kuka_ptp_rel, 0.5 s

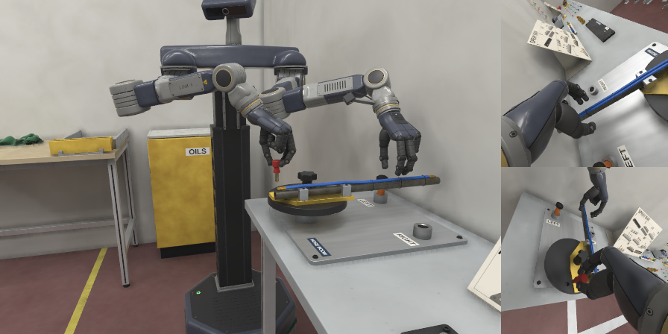R joints 24 85 -80 80 88 -62 -8, 546 7 155, 0 0 -100, 48 88 0, 13, tips 15 32 124, 24 59 125, 7 62 125, -10 43 56, -22 42 51. L joints -26 79 77 81 -48 -77 -51, 618 294 135, 0 0 -100, -100 -2 0, 47, tips 15 -16 125, 24 -77 126, 6 -78 125, -10 -40 66, -21 -39 60. Torso joints 594. Base. Camera 1326 -241 345, -94 22 -24, 23 97 -1

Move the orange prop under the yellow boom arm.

R: PTP_REL {A1 -0.06, A2 0.30, A3 0.24, A4 -0.12, A5 0.26, A6 -0.29, A7 -0.02}
R: GRIP(0.5)
R: SET_thumb({thumb_x 1.3, thumb_y 0.0, thumb_z 0.0})
L: PTP_REL {A1 -0.78, A2 -1.14, A3 1.45, A4 11.95, A5 1.35, A6 -4.54, A7 -5.94}
L: GRIP(49.1)
L: SET_middle({middle_x 0.1, middle_y -1.7, middle_z 0.1})
SET_torso({t1 -3.0})
